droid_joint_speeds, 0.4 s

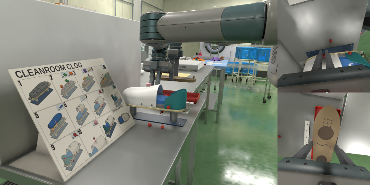R joints 82 58 -80 108 -93 94 -131, 574 -356 125, 0 0 -100, 0 -100 0, 93. L joints 88 -1 -98 80 -94 100 -12, 592 -46 80, 1 31 -95, -100 5 0, 13. Torso joints 728. Base. Camera 255 911 339, 38 -89 -23, -92 -40 1

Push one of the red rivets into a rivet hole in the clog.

[0.00, 0.00, 0.00, 0.00, 0.00, 0.00, 0.00, 0.35, 0.00, 0.05, 0.00, 0.05, 0.00, 0.00, 0.00, 1.00, 0.000, 0.000, 0.000, 0.000]
